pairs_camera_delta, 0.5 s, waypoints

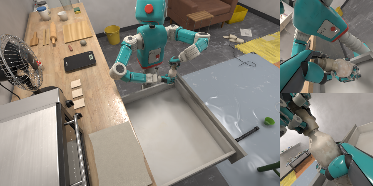R 216 -113 929, 80 -46 39, 60 56 -58, 19, tips 10 13 80, 15 45 81, 3 39 81, -8 41 79, -18 56 71. L 198 -152 864, -1 65 76, 73 52 -43, 23, tips 9 -15 82, 16 -47 83, 4 -47 82, -7 -27 42, -14 -26 38. Camera 1588, -6 -63 -77

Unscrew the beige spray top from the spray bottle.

R: position x=+1 y=-1 z=+0 rotation rx=-0.2 ry=+0.1 rz=+0.1 grip=-15 thumb thumb_x=+4 thumb_y=+36 thumb_z=-16 index index_x=-2 index_y=-19 index_z=-6 middle middle_x=+0 middle_y=-5 middle_z=-2 ring ring_x=+0 ring_y=-6 ring_z=-2 little little_x=+0 little_y=-3 little_z=+0 | L: position x=+2 y=-1 z=+0 rotation rx=+0.8 ry=-38.4 rz=-45.3 grip=-16 thumb thumb_x=+4 thumb_y=-21 thumb_z=-7 index index_x=-1 index_y=+13 index_z=-3 middle middle_x=+0 middle_y=+12 middle_z=-4 ring ring_x=+0 ring_y=+0 ring_z=-3 little little_x=+0 little_y=+0 little_z=-3
